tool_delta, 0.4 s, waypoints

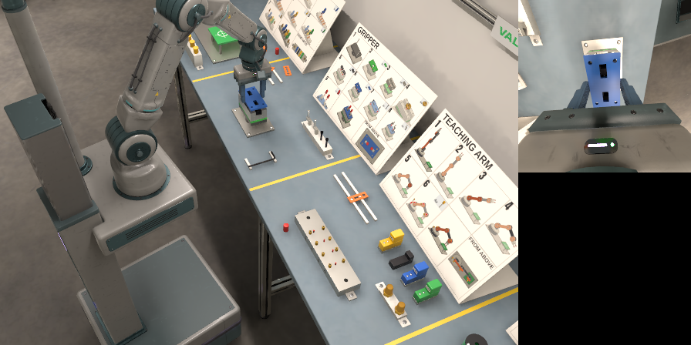R -21 1051 1300, 0 100 0, -92 0 -39, 57. Base. Camera 1160, 0 74 67, 100 0 0

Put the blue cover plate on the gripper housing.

R500501507500500500490 B500500500
